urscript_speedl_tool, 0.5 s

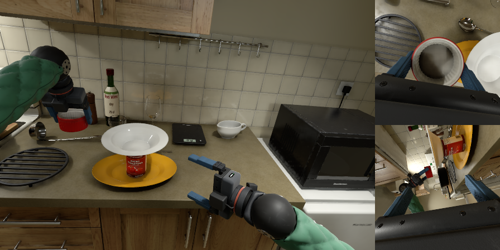R 53 366 445, -79 10 61, 9 99 -6, 110. L -343 318 630, -3 92 39, 100 0 9, 89. Camera 538, 4 43 90, 99 -10 0

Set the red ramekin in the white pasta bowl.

speedl(in_tool([0.000, 0.000, 0.000, 0.00, 0.00, 0.00]), a=5) # right
rq_move(0) # right
speedl(in_tool([0.006, 0.103, 0.001, 0.00, 0.00, 0.00]), a=5) # left
rq_move(71) # left
